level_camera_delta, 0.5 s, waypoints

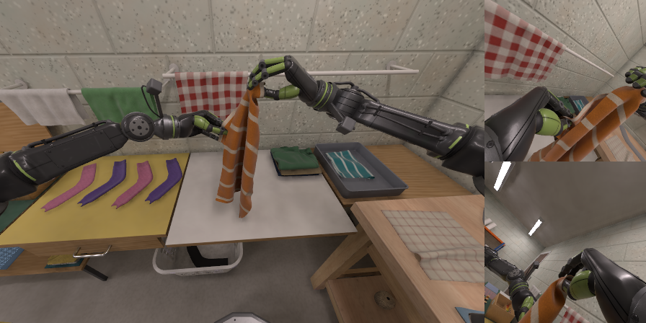R 27 113 390, -94 30 14, -32 -94 -9, 0, tips 14 45 121, 22 55 125, 4 55 124, -12 52 122, -27 54 109. L -44 240 424, 93 35 -13, -14 0 -99, 0, tips 14 -41 125, 22 -50 126, 3 -49 126, -13 -47 122, -28 -49 110. Base. Head 0 40. Camera 598, 0 65 76, 100 0 0

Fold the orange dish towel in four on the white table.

R501501495526505476500t503510496i499491496m500498500r500501500l500500500 L496498499501499502501t504478490i498512495m501507496r500500500l500500500 B500500500
